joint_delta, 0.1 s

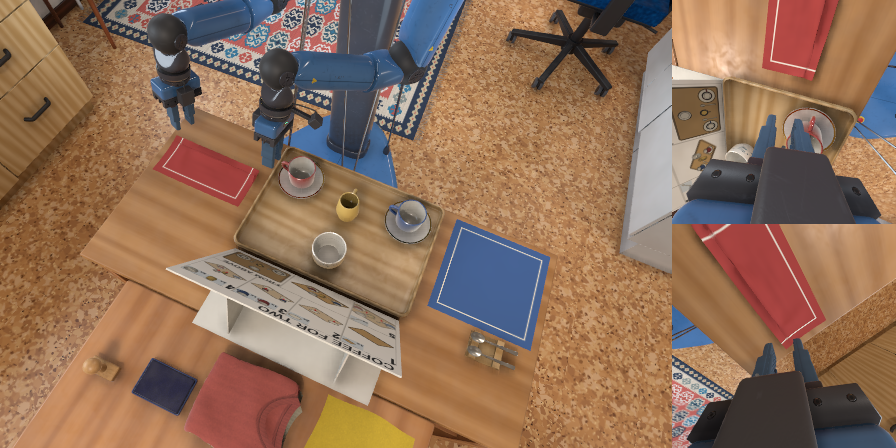R joints 11 -8 120 1 -100 -78, 414 -278 107, 21 -2 -98, 90 -38 20, 27. L joints -41 4 108 -11 -100 -52, 424 -28 123, 29 0 -96, -96 0 -29, 24. Torso joints 694. Base. Camera 877 273 926, -41 -11 -91, -40 91 7

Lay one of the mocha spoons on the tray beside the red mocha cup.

R480516483490484595505 L548481524510502454500 B500500500
